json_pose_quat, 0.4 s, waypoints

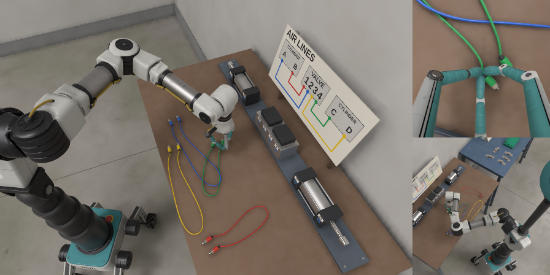R 299 -649 18, 0 0 -100, 93 37 0, 2, tips 0 -3 200, 7 7 199, -8 3 197. Base. Camera -313 -689 968, 56 10 -82, 11 -99 -4
{"arm": {"position": [0.299, -0.649, 0.018], "rotation": [0.001, -0.560, -0.829, -0.001], "gripper": 0.002, "thumb": [0.000, -0.003, 0.200], "index": [0.007, 0.007, 0.199], "middle": [-0.008, 0.003, 0.197]}, "base": [0.000, 0.000, 0.000]}

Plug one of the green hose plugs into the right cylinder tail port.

{"arm": {"position": [0.262, -0.682, 0.065], "rotation": [-0.011, -0.654, -0.756, -0.010], "gripper": 0.000, "thumb": [0.000, 0.005, 0.196], "index": [-0.004, -0.002, 0.195], "middle": [-0.005, 0.003, 0.196]}}
